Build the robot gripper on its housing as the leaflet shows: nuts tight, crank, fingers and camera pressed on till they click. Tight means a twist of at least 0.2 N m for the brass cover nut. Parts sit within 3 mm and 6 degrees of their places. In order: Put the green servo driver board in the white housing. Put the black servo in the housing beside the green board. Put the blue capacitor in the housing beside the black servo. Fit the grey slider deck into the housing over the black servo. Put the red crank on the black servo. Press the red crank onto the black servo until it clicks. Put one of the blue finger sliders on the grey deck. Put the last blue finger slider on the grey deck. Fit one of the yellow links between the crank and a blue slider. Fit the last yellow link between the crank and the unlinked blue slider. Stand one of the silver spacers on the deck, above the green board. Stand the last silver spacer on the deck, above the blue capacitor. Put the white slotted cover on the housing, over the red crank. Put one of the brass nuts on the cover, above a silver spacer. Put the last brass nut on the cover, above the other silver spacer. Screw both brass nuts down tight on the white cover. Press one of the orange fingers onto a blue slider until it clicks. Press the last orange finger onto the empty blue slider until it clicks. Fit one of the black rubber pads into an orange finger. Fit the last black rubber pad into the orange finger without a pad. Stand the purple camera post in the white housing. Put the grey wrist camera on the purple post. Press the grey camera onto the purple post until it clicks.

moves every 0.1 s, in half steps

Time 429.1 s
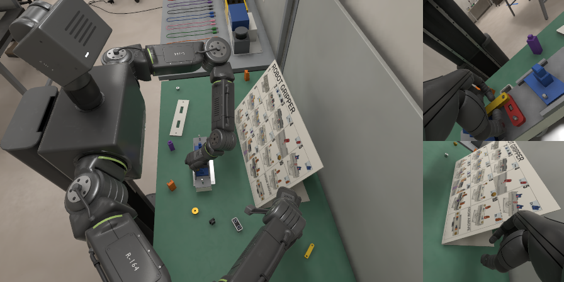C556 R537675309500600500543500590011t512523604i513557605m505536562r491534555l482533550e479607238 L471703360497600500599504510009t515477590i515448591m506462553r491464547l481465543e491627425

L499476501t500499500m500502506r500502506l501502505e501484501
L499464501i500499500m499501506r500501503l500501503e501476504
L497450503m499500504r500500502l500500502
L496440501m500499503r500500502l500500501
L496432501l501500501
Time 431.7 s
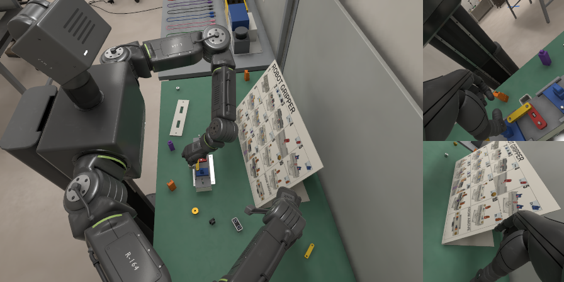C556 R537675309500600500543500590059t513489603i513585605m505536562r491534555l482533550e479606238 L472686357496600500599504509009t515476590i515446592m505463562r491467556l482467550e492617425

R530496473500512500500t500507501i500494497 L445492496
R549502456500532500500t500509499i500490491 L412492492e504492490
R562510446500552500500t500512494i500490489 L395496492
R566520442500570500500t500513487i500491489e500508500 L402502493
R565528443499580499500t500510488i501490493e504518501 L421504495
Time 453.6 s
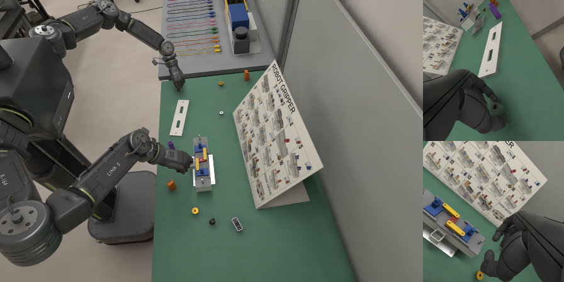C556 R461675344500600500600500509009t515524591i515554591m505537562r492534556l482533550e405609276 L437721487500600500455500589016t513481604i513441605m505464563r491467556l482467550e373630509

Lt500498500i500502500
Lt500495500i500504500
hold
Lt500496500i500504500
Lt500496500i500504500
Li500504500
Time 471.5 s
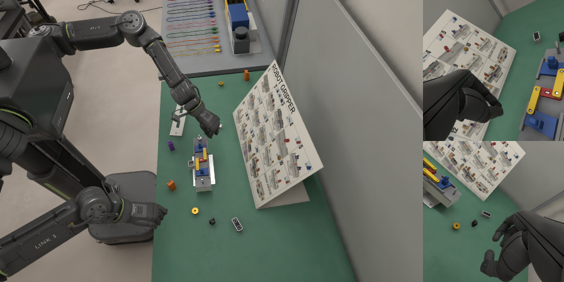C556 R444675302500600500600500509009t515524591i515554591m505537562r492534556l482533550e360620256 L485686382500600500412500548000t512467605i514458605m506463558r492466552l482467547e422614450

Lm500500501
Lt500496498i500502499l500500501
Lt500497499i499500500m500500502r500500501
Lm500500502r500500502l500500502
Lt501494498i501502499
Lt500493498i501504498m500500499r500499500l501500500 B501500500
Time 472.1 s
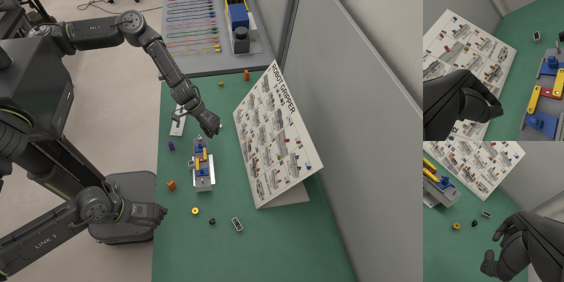C556 R444675302500600500600500509009t515524591i515554591m505537562r492534556l482533550e360620256 L485686382500600500412500548000t512466605i514457605m506463560r492466554l482467549e422614450

Lr500499498l501500499 B508500500
Lm500500498l500500498 B520500501
Lt501495498 B533501501
Lm500500499r500500499 B542501501
B547501501
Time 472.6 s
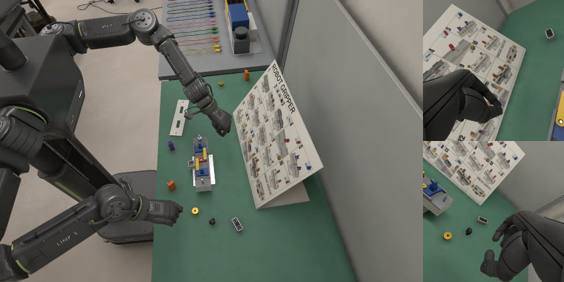C556 R459675304500600500600500509009t515524591i515554591m505537562r492534556l482533550e372619258 L499686384500600500412500548000t512465604i514456605m506463558r492465551l482467547e433614451

Lt501496499 B546501501
B540501501
Li501504499 B529501501
B516501501
Lt500496498
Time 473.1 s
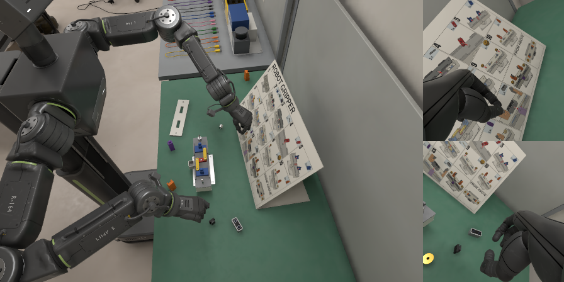C556 R475675306500600500600500510009t515524591i515554591m505537562r492534556l482533550e389620260 L515686387500600500412499547000t512465604i515456606m506463558r492465551l482467547e450614454

hold
hold
hold
hold
hold
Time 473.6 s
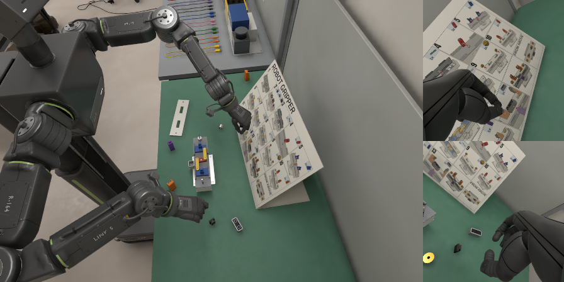C556 R474675306500600500600500510009t515524591i515554591m505537562r492534556l482533550e390619260 L514686387500600500412500547000t512465604i515456605m506463558r492465551l482467547e450614453

hold
hold
L487494521497500500500t501497499i501503499
L482494544494498503500t500503500i500498500m500500501r500500501l501500501
L471496578484496507500t500512500i499488501m500500503r500501502
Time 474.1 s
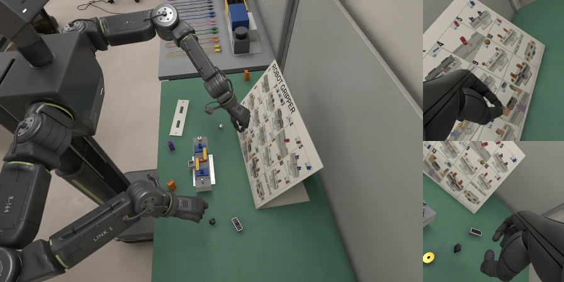C556 R474675306500600500600500510009t515524591i515554591m505537562r492534556l482533550e390620260 L513685390499600499412500547000t512467604i515455606m506463558r492466552l482467547e450614456

L461502608472494514500t500516500i499483500m500500504r500501504l500500502
L451514632456490521500i498486500r500501503e447522644
L445528643445488527500r500500502
L446544646435486531500i499498500l500500501
L448562640431484530500
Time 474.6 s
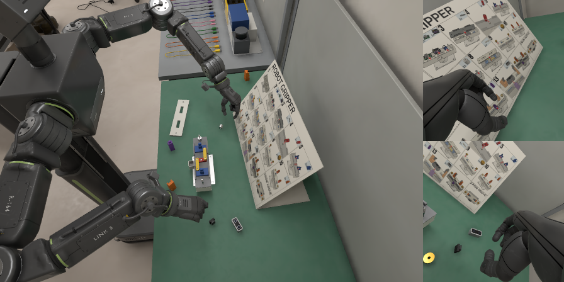C556 R474675306500600500600500510009t515524591i515554591m505537562r492534556l482533550e390620260 L503690412485594469409499541018t512482604i513439606m506463562r492466555l482467549e440619481

L455586630429484529500t500500501i500501500
L460606618434484524500l501500501
L468616595445486519500t500499500
L476616569459488513500
L483600543473492507500t500499500
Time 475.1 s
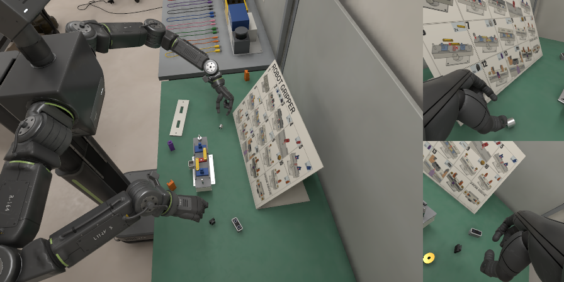C556 R474675306500600500600500510009t515524591i515554591m505537562r492534556l482533550e390620260 L497708430477574437406500534017t512481604i513440606m506463562r492466555l482467550e423646493

L490578521
L493548510
hold
hold
hold
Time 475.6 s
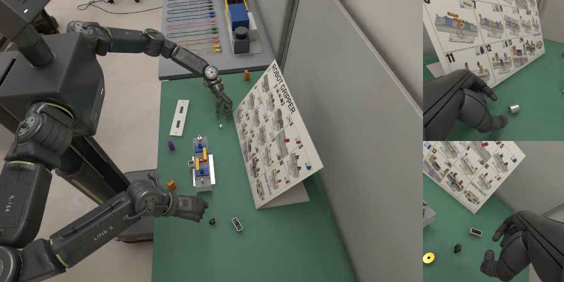C556 R474675306500600500600500510009t515524591i515554591m505537562r492534556l482533550e390620260 L496716431477571433405500533016t512481605i513440606m506463562r492466555l482467550e421655489

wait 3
L499498499
hold
hold
L491508463500498500500e507500490
L486518435500494500500e511504483
L484528434
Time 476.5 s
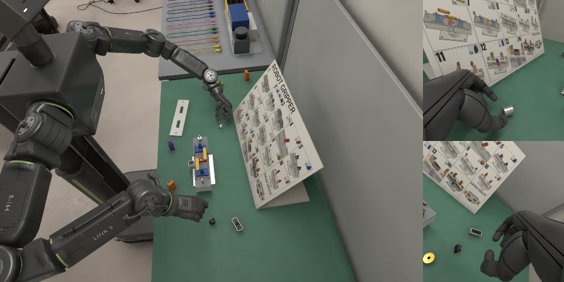C556 R474675306500600500600500510009t515524591i515554591m505537562r492534556l482533550e390620260 L496717426478571433405500531016t512481605i513440606m506463562r492466555l482467550e421655488

L487530456
L493528482
L496522493
L497514500
hold
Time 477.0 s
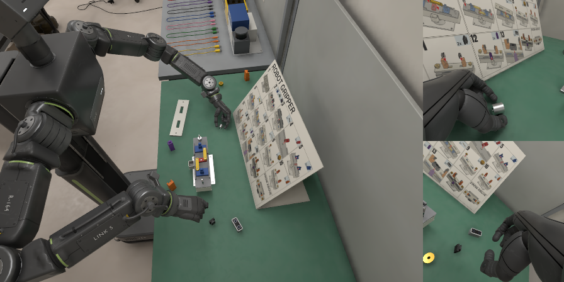C556 R474675306500600500600500510009t515524591i515554591m505537562r492534556l482533550e390619260 L495722422479571433405500530016t512481605i513440606m506463562r492466555l482467550e422657485

hold
hold
Lt500497500i499504500
Lt500495500i500506500
Lt500495500i500507500
Lt500495500i501507500
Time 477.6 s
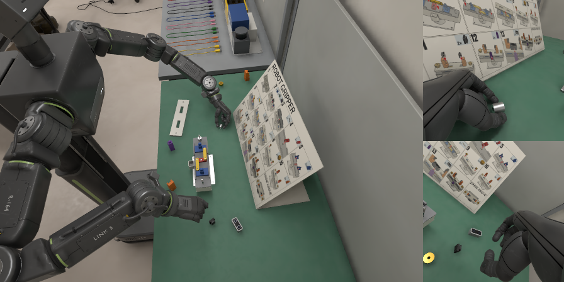C556 R474675306500600500600500510009t515524591i515554591m505537562r492534556l482533550e390619260 L495722422479571433405500530010t513477605i513446606m506463562r492466555l482467550e422658485

Lt499496500i500507500
Lt499495500i500507500
Lt500497499i501505498
Lt501492497i502509496m500500499r500500499l500500499
Lt501490497i502510496m500500497r500500497l500500498
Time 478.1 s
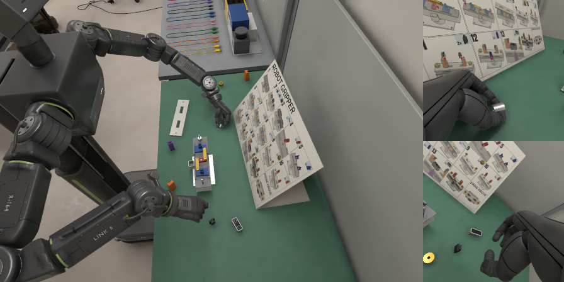C556 R474675306500600500600500510009t515524591i515554591m505537562r492534556l482533550e390619260 L495722422479571433405500530005t513475605i514451605m506463561r492466555l482467549e422658485

Lt500493498i500505498
Lt500494499i500504499m500500497l500500498
Lm500500497r500500498l500500498
Lt500495499
Lr500499499
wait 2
L497492500508504497500
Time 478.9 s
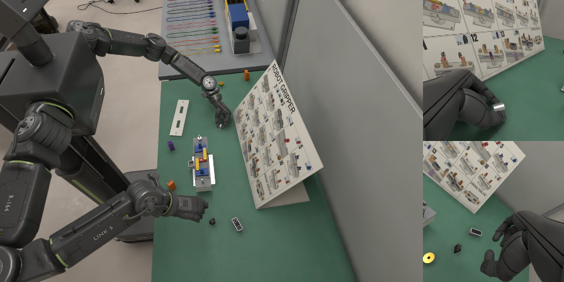C556 R474675306500600500600500510009t515524591i515554591m505537562r492534556l482533550e390619260 L495722422479571433405500530005t513475605i513450606m506463557r492466551l482467546e422658485

L499486499520508494500
L499478496538514487500
L496476493552520481500i501506498r500500499
L494476494561522476500t500493498i501507498r500499499l500499499
L493478496562524471500t500492498i501508498m500500499r500499498
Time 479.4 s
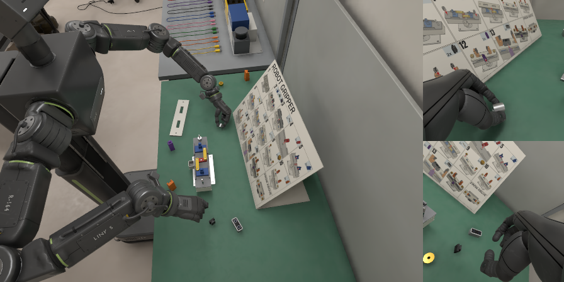C556 R474675306500600500600500510009t515524591i515554591m505537562r492534556l482533550e390619260 L495720421480586453407500538005t513475605i513450606m506463557r492465551l482466546e428646487

L493480499559524471500t501491497i502509497m500499498l500499498e573368469
L490482501552522473500t502490497i502510496m500500498r500500498e542420480
L490486501548520474500t502489497i502511496m500500498r499499498l500499498
L490486499549520473500m500500498
L490486499555522464500i501510497r500499499
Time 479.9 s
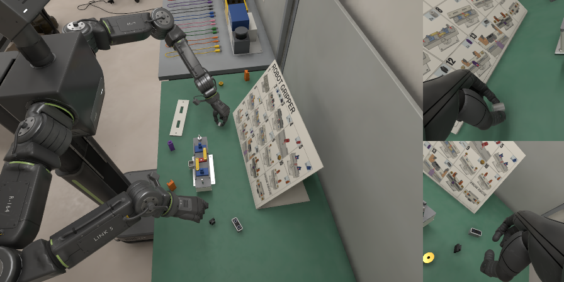C556 R474675306500600500600500510009t515524591i515554591m505537562r492534556l482533550e390620260 L494718422491598484413500550005t513474604i514451605m506463554r491464548l482465544e436631485

L492486497562526457500t501492498i501507498
L492486497565526452500t500495499i500505499m500500501
L492486497565528449500m500500502r500501501l501501501
L487486499562528446500t501494498i501507497r500501502
L486486500558528445500t501492498i501508497e506518483
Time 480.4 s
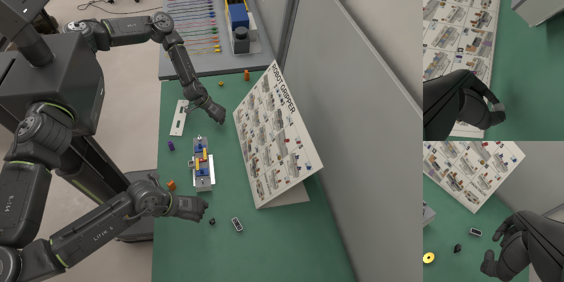C556 R474675306500600500600500510009t515524591i515554591m505537562r492534556l482533550e390620260 L493716423522594527424499565005t513475605i513450606m506463555r492465549l482466544e436635484

L483490503553526446500t501491497i501509497r499500500
L483494506544522453500t501490497m500500499r500499499l500500499
L486500506532516464500t501489497i502510497m500500498r500499498l500499499
L489508506521510476500i502511496
L492512506t500493498i501508497
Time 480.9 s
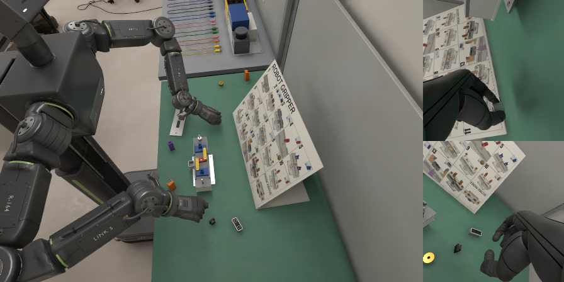C556 R474675306500600500600500510009t515524591i515554591m505537562r492534556l482533550e390620260 L491714424551573545434500575005t513474604i513450606m506463553r492464548l482465543e436639482

L496510504t500496499i500505498m500500501l500500501
Lm500500502r500501502l500501501
Lt501495499i501505499l500501502
Lm499500502r500501502
hold
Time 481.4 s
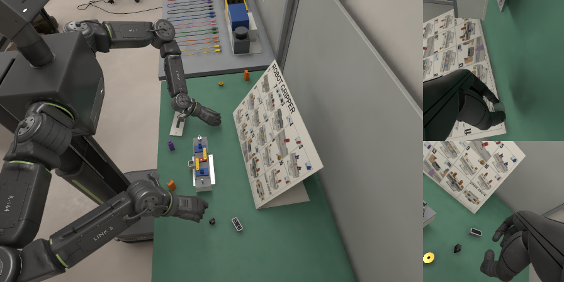C556 R474675306500600500600500510009t515524591i515554591m505537562r492534556l482533550e390620260 L491715424554571546434500575006t513475604i513450606m506463555r492465549l482466545e435640481

hold
hold
hold
L497500503
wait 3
L497506503
L499514501
L499520501
L499522501
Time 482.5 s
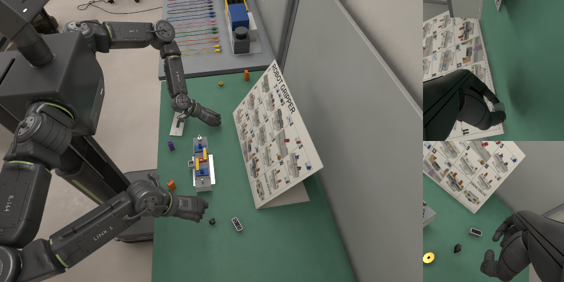C556 R474675306500600500600500510009t515524591i515554591m505537562r492534556l482533550e390620260 L491717424553571546434500575006t513475604i513450606m505463556r492465550l482466545e435642481

L499524501
L496522501
L497518500
L499514501
hold
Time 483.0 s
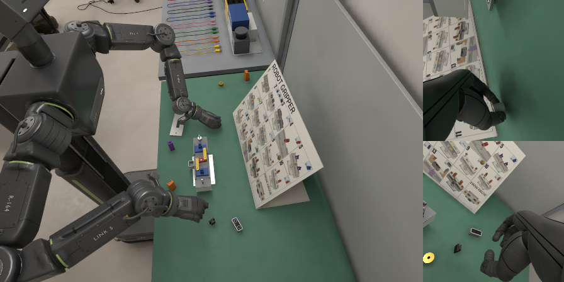C556 R474675306500600500600500510009t515524591i515554591m505537562r492534556l482533550e390620260 L491721424554571546434500575006t513475604i513450606m505463556r492465550l482466545e435644480

hold
hold
hold
Lt500496499i500504499
Lt500499500i500501500
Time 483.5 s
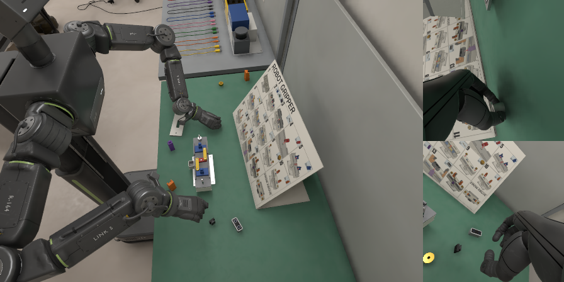C556 R474675306500600500600500510009t515524591i515554591m505537562r492534556l482533550e390620260 L491722424553571546434500575006t513475604i513450606m505463556r492465550l482466545e434645479

Lt500501500i500499500
Lt500501500i500499500
Lt500502500i500498500
Lt500503500i500498500
L497492503t500506500i500493500m500500501r500500501l500500501
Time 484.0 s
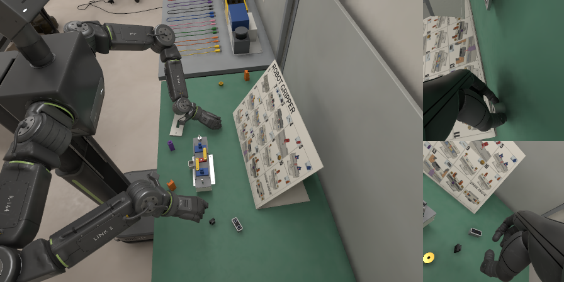C556 R474675306500600500600500510009t515524591i515554591m505537562r492534556l482533550e390620260 L491722424553571546434500575011t513478605i513447606m505463556r492465550l482466545e434645480

L497482503t500506500i500491500m500500502r500500502
L497462503t500503500i499493499l500500501e506474508
L497446500m500500502r500500502l500500501e507464513
L497436500m500500502l500500501e509456514
L497436500r500500502l500500501
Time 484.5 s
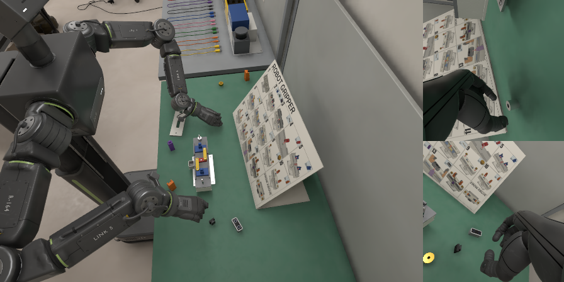C556 R474675306500600500600500510009t515524591i515554591m505537562r492534556l482533550e390620260 L491714424554571546434500575019t513482605i513439605m505463559r492465553l481466547e435640481

L499452501m500500502l500500501
Lr500501502l501501503
Lr500501502
L499494501i500501500m500500501l500500501
Lm500500501l500500501
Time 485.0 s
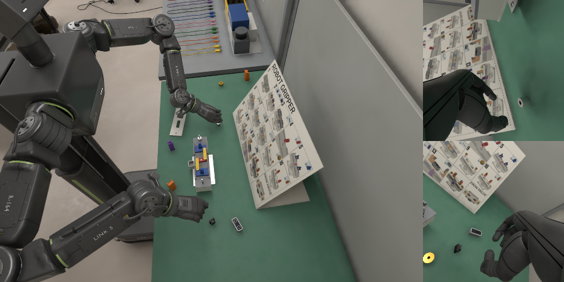C556 R474675306500600500600500510009t515524591i515554591m505537562r492534556l482533550e390619260 L491710424553571546434500575019t513482605i513439605m505463561r492466555l482467550e436637483

hold
R496498499 L499498501499500501500t500498500i500502500m500500501
R487494487 L499496504494494506500t500495499i500503499l500500499
R477490469 L501494507487488513500t500499500i500501500l500501500
R462488445 L504492510476478524500t500497500i500503500
R449490424 L504492513466470531500t500493499i501507499m500500498r500500498l500500498
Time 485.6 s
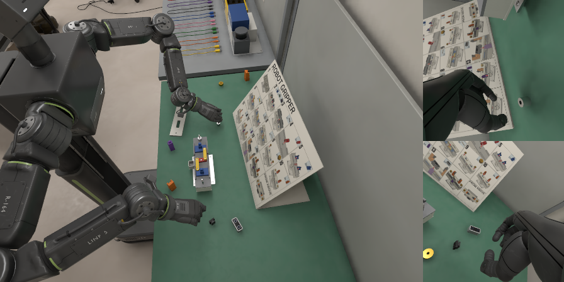C556 R472674302500600500600500510009t515524591i515554591m505537562r492534556l482533550e385621260 L491709425547576545431500572015t513479604i513441605m505463562r492466556l482468550e435636484

R439494414 L506492514456462538500t500501500i500500501m500500501r499500500l501500500
R440500415e402524513 L506494514449458540500m500500501r500500501
R450504428e424522514 L507496516445456538500i499496501r500500501l500500501
R463506446 L507500516442454536500
R476504468 L509502514444458531500
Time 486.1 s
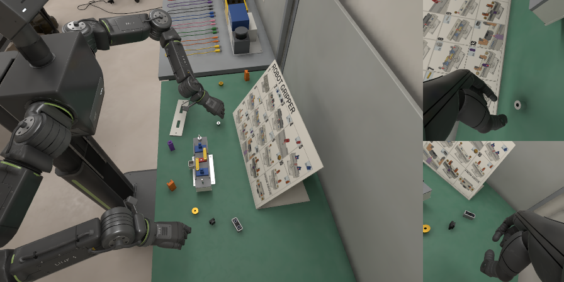C556 R463674289501600500600499510009t515524591i515554591m505537562r492534556l482533550e367625262 L492709427519594529416501554015t513480604i513441606m505463562r492466556l482467550e433634488

L506504514448462527500e482502521
L504506510458470520500
L500506508469478511500
L499506504480486506500
hold
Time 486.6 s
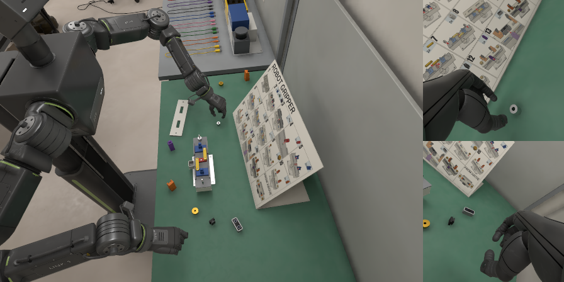C556 R460674286500600500600500510009t515524591i515554591m505537562r492534556l482533550e365626262 L492711428501600502406500534016t513480604i512441606m505463562r492466556l482467550e430635491

hold
hold
hold
L496514493
L493530484501500501500
